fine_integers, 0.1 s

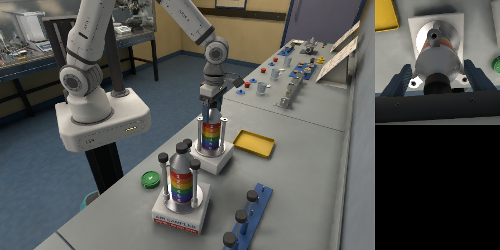R 369 366 214, -1 0 -100, 43 -90 0, 83. Base. Camera 896 -47 613, -72 42 -56, 51 86 0
36879,36615,21435,-30620,-6848,72,8271,0,0,0

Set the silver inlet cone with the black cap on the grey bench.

36835,36551,20897,-30607,-6846,43,8271,20,2,0
